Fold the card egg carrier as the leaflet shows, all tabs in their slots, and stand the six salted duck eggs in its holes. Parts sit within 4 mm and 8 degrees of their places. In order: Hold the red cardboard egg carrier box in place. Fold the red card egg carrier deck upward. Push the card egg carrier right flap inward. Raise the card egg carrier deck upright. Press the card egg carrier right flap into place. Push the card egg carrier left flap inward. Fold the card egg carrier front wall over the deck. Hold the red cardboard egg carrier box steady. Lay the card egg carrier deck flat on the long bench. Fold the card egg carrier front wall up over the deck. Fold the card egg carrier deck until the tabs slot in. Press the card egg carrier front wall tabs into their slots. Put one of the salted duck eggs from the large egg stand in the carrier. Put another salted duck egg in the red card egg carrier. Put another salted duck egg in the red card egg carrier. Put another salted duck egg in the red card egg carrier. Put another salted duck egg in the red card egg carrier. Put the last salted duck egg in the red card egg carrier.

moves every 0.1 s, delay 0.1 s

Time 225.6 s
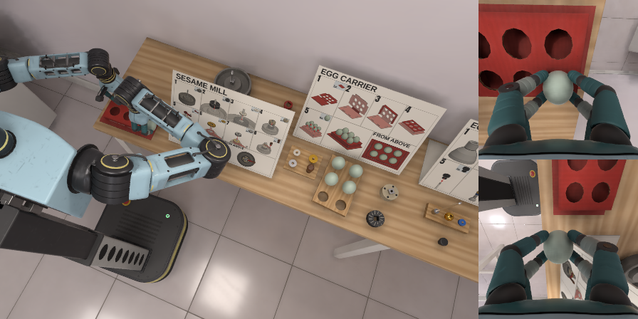C571 R421776376499600500535500594026t518479631i519521631m481523631r481478631e480730328 L385797416500600500407499537026t519521631i519478631m481478631r481522631e311733398

Li503511497m503509498r503490497
Li503511497m503509498r503490497
L499500499i503511497m503510497r503490497
Li503511497m503510497r503490497
L499501499i503511497m503510497r503490497
L499499499i503511497m503510497r503490497
Li503511497m503509497r503490497
Li503511497m503509497r503490497
Li503511497m503509497r503490497
Li503511497m503509498r503490497
Li503511497m503509498r503490497
Lt500496499i502506499m502505499r502495499
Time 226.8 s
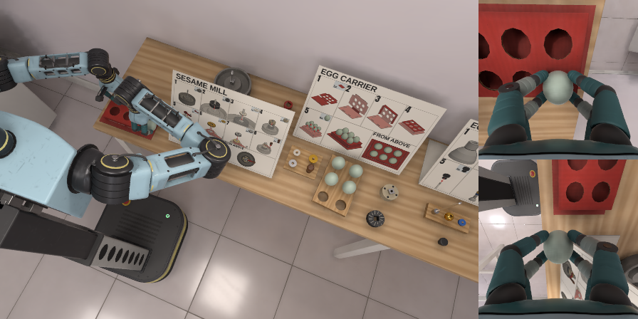C571 R421776376499600500535500594026t518479631i519521631m481523631r481478631e480730328 L385797416500600500407499537026t519521631i519478631m481477631r481522631e311733398

Lt500499500i500501500m500501500r500499500
Lt500502500i500498500m500498500r500502500
Lt500504500i500496500m500496500r500504500
Lt500510500i500491500m500491500r500509500
Lt500510500i500491500m500490500r500510500
Lt500506500i500494500m500496500r500505500
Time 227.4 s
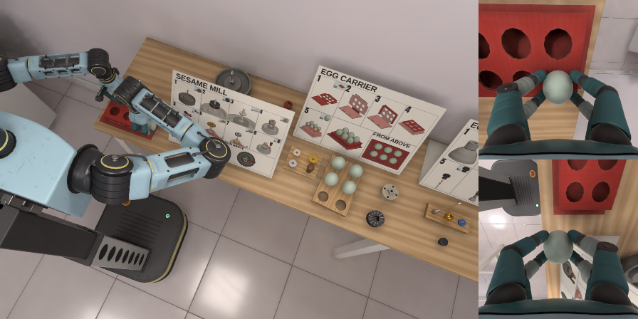C571 R421776376499600500535500594026t518479631i519521631m481523631r481478631e479730328 L385797416500600500407499537040t519528631i519472632m481471631r481528631e311733398

Lt500501500i500498500
hold
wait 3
L499497499
L499494499
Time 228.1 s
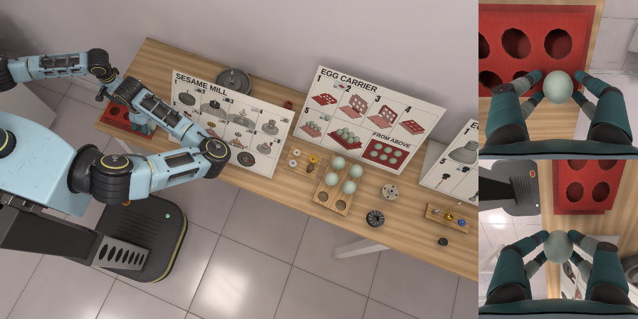C571 R421776376499600500535500594026t518479631i519521631m481523631r481478631e479730328 L385797416500600500407499537046t519531631i519468632m481469631r481531631e311733398

L499487499
L499480499
L497471498
L494466497
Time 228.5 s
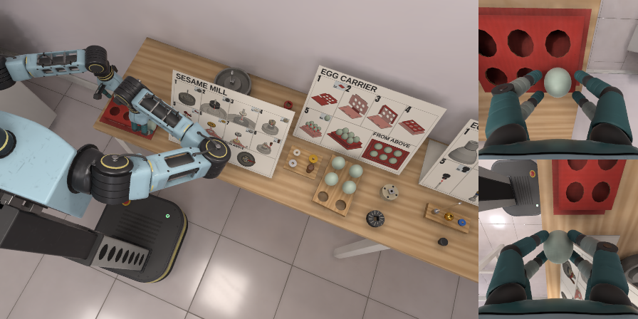C571 R421776376499600500535500594026t518479631i519521631m481523631r481478631e480730328 L384790415500600500407500537046t519531631i519468632m481469631r481531631e310732399

R497499502 L487465495
R494500506 L480468493499501500500
R489500514 L474474489499503500500
R485501521 L470481486500504500500
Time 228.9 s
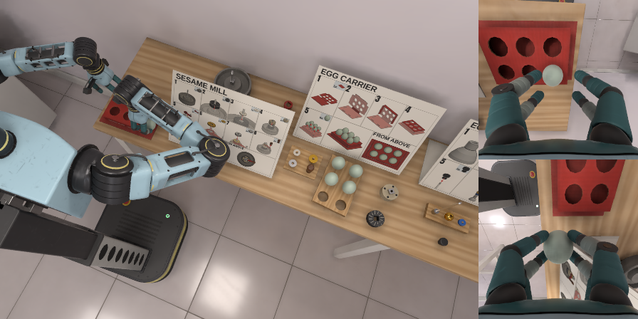C571 R420776377499600500535501594026t518479631i519521631m481523631r481478631e479730329 L380780414500600500407500537046t519531631i519468632m481469631r481531631e305729400

R480501528 L467486485500505500500
R478502533 L465489485499505501500
R477503535 L464492485499505501500
R477505537 L464495485499504501500
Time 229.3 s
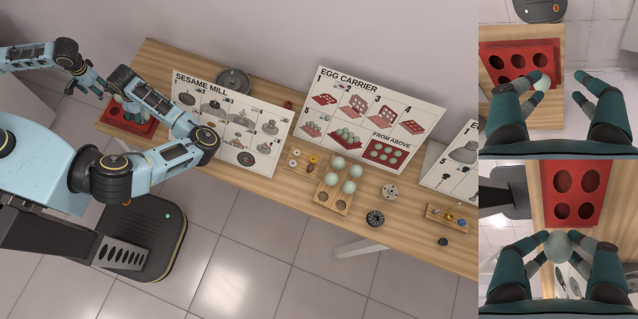C571 R413777387500600499535501593026t518479631i519521631m481523631r481478631e472732338 L368775409500600501410500543046t519531631i519468632m481469631r481531631e294726398

R476507536 L466497486500503501500
R475509535 L470498487
R475513533 L478499490499502500500
R477518531 L486499493499501500500
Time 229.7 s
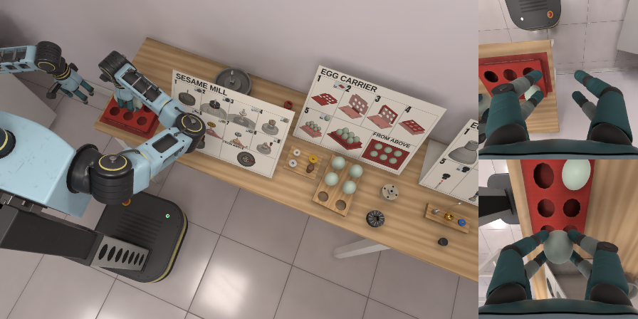C571 R404780400500600499535501593026t518479631i519521631m481523631r481478631e461733348 L357774405500600501411500546046t519531631i519468632m481469631r481531631e282724394

R483524526 L493499496
R488527520
R495527511
R498523505
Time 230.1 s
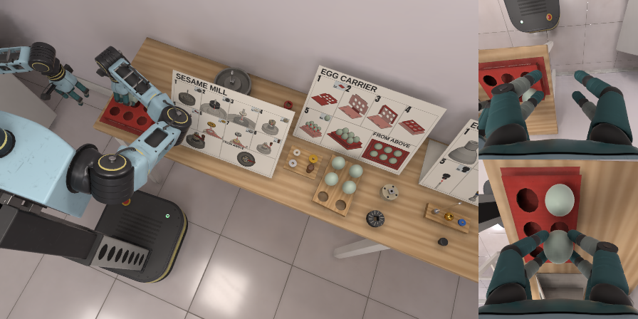C571 R398788410500600499535501593026t518479631i519521631m481523631r481478631e451733354 L354774404500600500411500546046t519531631i519468632m481469631r481531631e279722393

R500516500
R500510499
hold
hold
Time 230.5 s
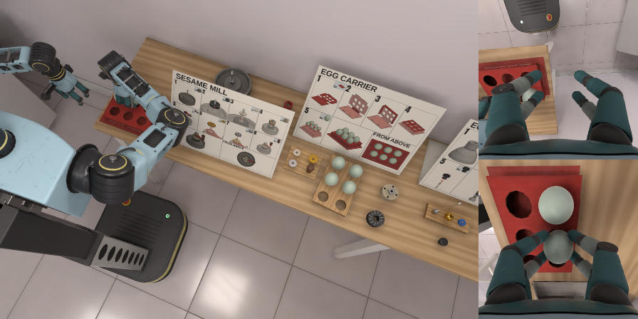C571 R398794411500600499535501594026t518479631i519521631m481523631r481478631e449735353 L354774403500600500411500546046t519531631i519468632m481469631r481531631e279722393

hold
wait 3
R502499498 L501500498
hold
hold
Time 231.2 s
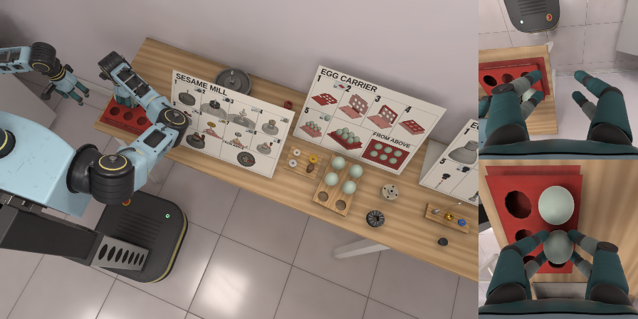C571 R398794410500600500535500594026t518479631i519521631m481523631r481478631e449735353 L354774403500600500411500546046t519531631i519468632m481469631r481531631e279722393

L501499498
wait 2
R500501498
R500503497
R499505496
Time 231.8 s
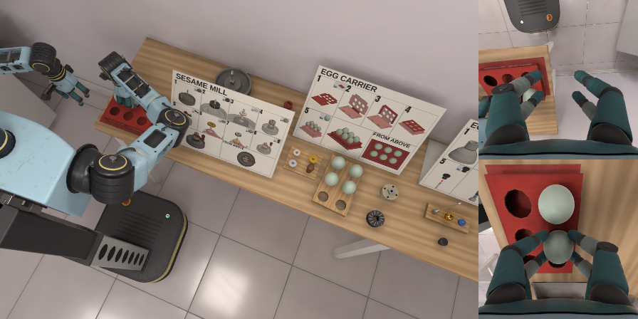C571 R398795410500600500535500594026t518479631i519521631m481523631r481478631e449736353 L354774403500600500411500546046t519531631i519468632m481469631r481531631e279722393

R500505497
R500504498
R501503498
hold
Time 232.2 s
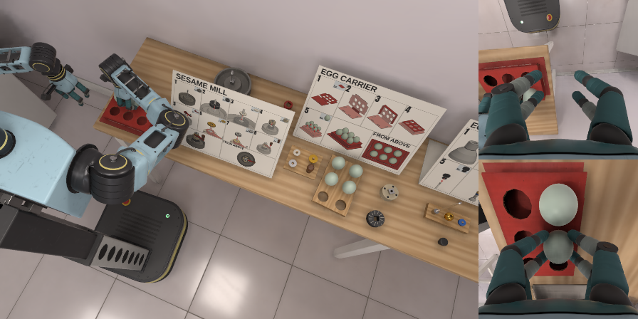C571 R398797410500600500535500594026t518479631i519521631m481523631r481478631e449736353 L354774403500600500411500546046t519531631i519468632m481469631r481531631e279722393

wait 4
R501499499
hold
hold
hold
Rt500503499i500495499m500493498r500506498
Rt500501500i500499500m500499500r500501500
Rt500498500i500502500m500502500r500498500
Rt500496500i500504500m500504500r500496500
Rt500491500i500508500m500508500r500492500
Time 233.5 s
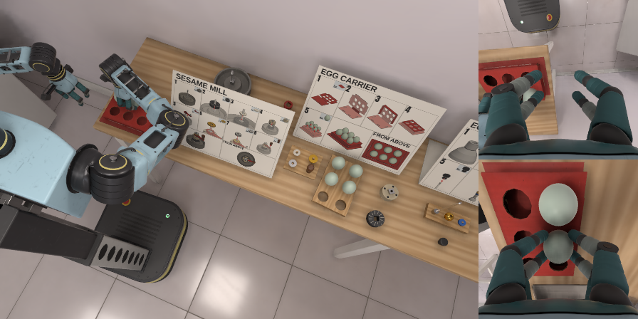C571 R398797410500600500535500594030t518477631i519523631m481525631r481476631e449736352 L354774403500600500411500546046t519531631i519468632m481469631r481531631e279722393

Rt500489500i500510500m500510500r500490500
Rt500493500i500507500m500505500r500494500
R500500498
Ri500501500
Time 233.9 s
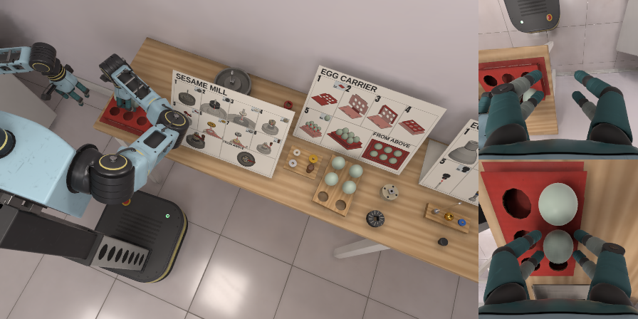C571 R398797410500600500535500594047t518468631i519531631m481532631r481468631e449736352 L354774403500600500411500546046t519531631i519468632m481469631r481531631e279722393

Rt500501500
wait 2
R501498499
R501496499
R501491498
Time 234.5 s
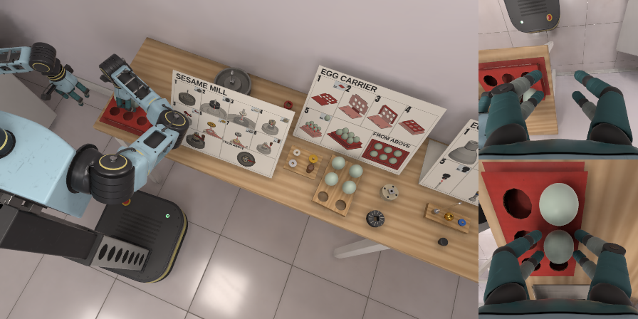C571 R398796410500600500535500594047t518469631i519532631m481532631r481468631e449736352 L354774403500600500411500546046t519531631i519468632m481469631r481531631e279722393

R501484498
R501476497
R501469494
R501465490
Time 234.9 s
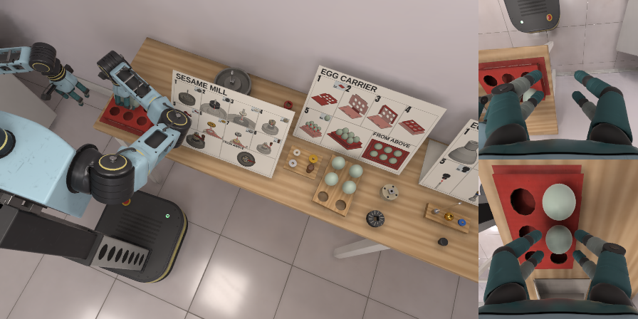C571 R398789409499600500535500594047t518469631i519532631m481532631r481468631e451735353 L354774403500600500411500546046t519531631i519468632m481469631r481531631e279722393

R502466483500501500500
R503470476500503500500
R504476470499504500500
R505483465499505500500
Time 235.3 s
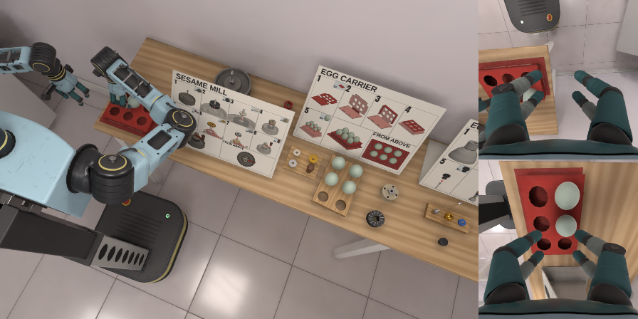C571 R399778402499600501538500593047t518469631i519532631m481532631r481468631e456734351 L354774403500600500411500546046t519531631i519468632m481469631r481531631e279722393

R505488462499505500500e520498488
R505493460499505500500e522494489
R505495460499505500500e523490490
R504497463499504500500e520490491
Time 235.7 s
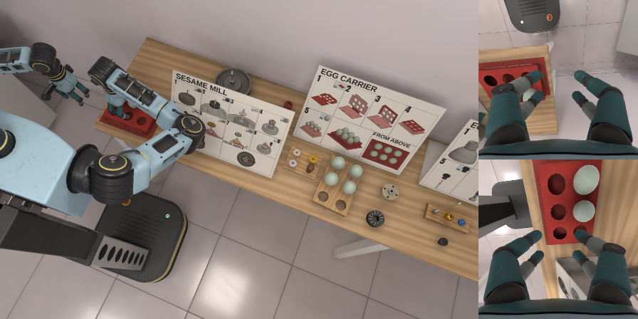C571 R400775390499600501543499590047t518469631i519532631m481532631r481468631e461733347 L354774403500600500411500546046t519531631i519468632m481469631r481531631e279722393

R503499471e514492493
R502500481
R501501490
hold
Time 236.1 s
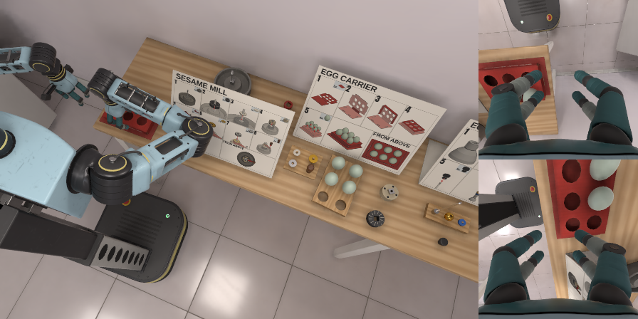C571 R401774381499600501545500589047t518469631i519532631m481532631r481468631e467731344 L355774403500600500411500546046t519531631i519468632m481469631r481531631e279722393

hold
hold
hold
B500498500
B500493500
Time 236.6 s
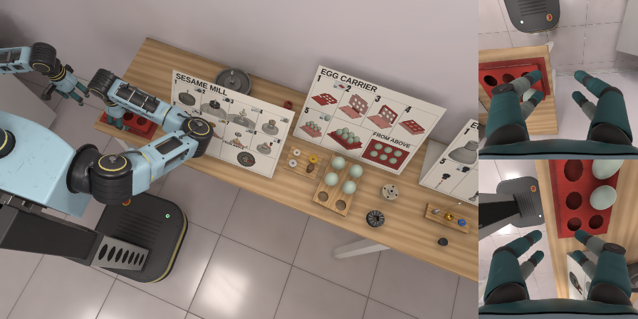C571 R402775381499600500545500589047t518469631i519532631m481532631r481468631e468731344 L355774403500600500411500546046t519531631i519468632m481469631r481531631e279722393

B499486500
B498480501
B498475501
L502499498 B498469500
